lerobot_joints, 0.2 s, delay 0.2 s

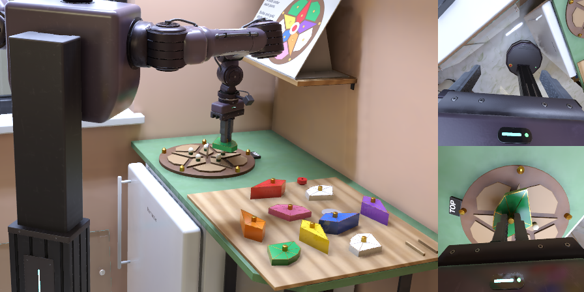R joints 92 43 -108 82 -74 4 64, 538 -267 98, -1 0 -100, -90 43 1, 11. L joints -8 139 43 124 -77 54 154, 358 217 415, 0 0 -100, 0 -100 0, 110. Torso joints 841. Base. Camera -1447 -763 755, 92 24 -32, 27 -96 5
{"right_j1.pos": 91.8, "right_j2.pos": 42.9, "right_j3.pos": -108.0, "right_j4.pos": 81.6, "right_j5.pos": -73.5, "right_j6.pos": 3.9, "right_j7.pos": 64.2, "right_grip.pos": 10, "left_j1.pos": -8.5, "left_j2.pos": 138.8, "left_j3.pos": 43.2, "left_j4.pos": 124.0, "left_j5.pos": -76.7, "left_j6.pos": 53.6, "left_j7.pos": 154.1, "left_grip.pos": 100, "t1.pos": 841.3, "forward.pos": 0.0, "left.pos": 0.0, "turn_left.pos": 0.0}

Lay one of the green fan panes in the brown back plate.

{"right_j1.pos": 90.7, "right_j2.pos": 20.9, "right_j3.pos": -113.0, "right_j4.pos": 47.3, "right_j5.pos": -73.3, "right_j6.pos": 16.0, "right_j7.pos": 52.7, "right_grip.pos": 0, "left_j1.pos": -8.6, "left_j2.pos": 138.5, "left_j3.pos": 43.2, "left_j4.pos": 124.3, "left_j5.pos": -76.5, "left_j6.pos": 53.3, "left_j7.pos": 154.4, "left_grip.pos": 100, "t1.pos": 843.3, "forward.pos": 0.0, "left.pos": 0.0, "turn_left.pos": 0.0}
